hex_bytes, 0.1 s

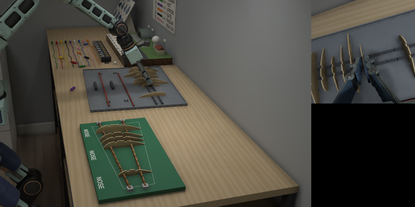R -12 644 1665, 48 87 11, 23 0 -97, 8. Base. Camera 1537, 1 42 91, 100 -3 0

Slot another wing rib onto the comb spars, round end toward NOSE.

800800800800800800EF4800800800
